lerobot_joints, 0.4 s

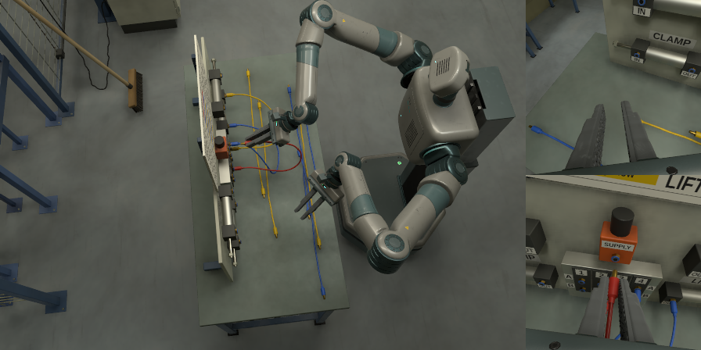R joints 120 14 -111 104 -116 71 -82, 728 5 1157, 77 0 -64, 0 -100 0, 14. L joints 121 43 -114 137 -115 96 -56, 574 283 1100, 62 36 -70, 53 -85 3, 24. Torso joints 695. Base. Camera 706 783 2715, -1 -38 -93, -99 11 -4
{"right_j1.pos": 120.5, "right_j2.pos": 13.7, "right_j3.pos": -111.2, "right_j4.pos": 103.8, "right_j5.pos": -116.4, "right_j6.pos": 71.1, "right_j7.pos": -82.0, "right_grip.pos": 11, "left_j1.pos": 121.2, "left_j2.pos": 43.2, "left_j3.pos": -113.6, "left_j4.pos": 137.2, "left_j5.pos": -115.3, "left_j6.pos": 96.5, "left_j7.pos": -56.4, "left_grip.pos": 18, "t1.pos": 695.2, "forward.pos": 0.0, "left.pos": 0.0, "turn_left.pos": 0.0}

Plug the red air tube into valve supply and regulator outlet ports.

{"right_j1.pos": 117.1, "right_j2.pos": 12.8, "right_j3.pos": -112.6, "right_j4.pos": 100.3, "right_j5.pos": -119.6, "right_j6.pos": 68.8, "right_j7.pos": -82.5, "right_grip.pos": 0, "left_j1.pos": 121.4, "left_j2.pos": 43.2, "left_j3.pos": -113.6, "left_j4.pos": 137.2, "left_j5.pos": -115.1, "left_j6.pos": 96.7, "left_j7.pos": -56.3, "left_grip.pos": 18, "t1.pos": 695.2, "forward.pos": 0.0, "left.pos": 0.0, "turn_left.pos": 0.0}
